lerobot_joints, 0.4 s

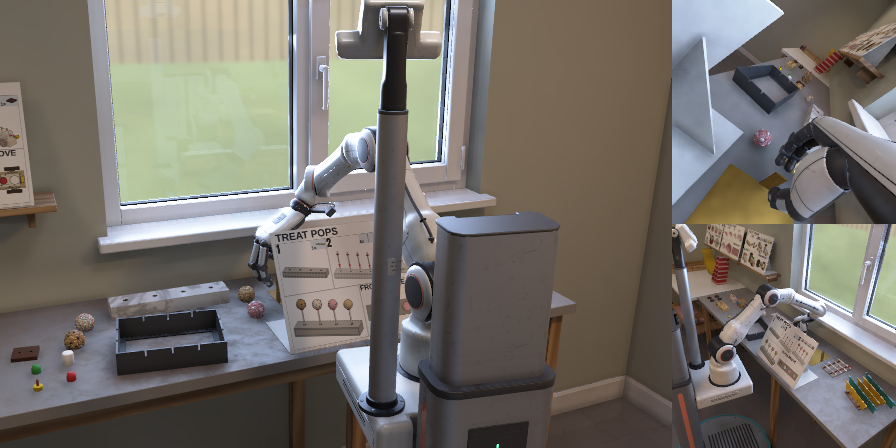R joints -10 42 77 17 81 -134, 649 234 77, 0 0 -100, -21 98 0, 36, tips 21 37 177, 34 95 178, 9 95 178, -14 57 94, -30 56 84. Torso joints 481. Base. Camera -1197 548 832, 92 -24 -30, -25 -97 2
{"j1.pos": -9.7, "j2.pos": 42.4, "j3.pos": 76.9, "j4.pos": 17.2, "j5.pos": 80.7, "j6.pos": -133.6, "grip.pos": 27, "thumb_x.pos": 21.4, "thumb_y.pos": 37.3, "thumb_z.pos": 176.8, "index_x.pos": 33.7, "index_y.pos": 94.8, "index_z.pos": 178.2, "middle_x.pos": 8.9, "middle_y.pos": 95.4, "middle_z.pos": 177.9, "ring_x.pos": -14.0, "ring_y.pos": 57.2, "ring_z.pos": 93.8, "little_x.pos": -30.4, "little_y.pos": 55.7, "little_z.pos": 84.3, "t1.pos": 480.6, "forward.pos": 0.0, "left.pos": 0.0, "turn_left.pos": 0.0}

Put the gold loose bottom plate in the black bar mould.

{"j1.pos": -9.6, "j2.pos": 42.5, "j3.pos": 77.0, "j4.pos": 17.4, "j5.pos": 80.5, "j6.pos": -133.7, "grip.pos": 15, "thumb_x.pos": 21.5, "thumb_y.pos": 45.5, "thumb_z.pos": 176.8, "index_x.pos": 33.7, "index_y.pos": 84.9, "index_z.pos": 178.3, "middle_x.pos": 8.8, "middle_y.pos": 86.9, "middle_z.pos": 177.9, "ring_x.pos": -14.0, "ring_y.pos": 57.3, "ring_z.pos": 94.2, "little_x.pos": -30.4, "little_y.pos": 56.1, "little_z.pos": 84.5, "t1.pos": 480.6, "forward.pos": 0.0, "left.pos": 0.0, "turn_left.pos": 0.0}
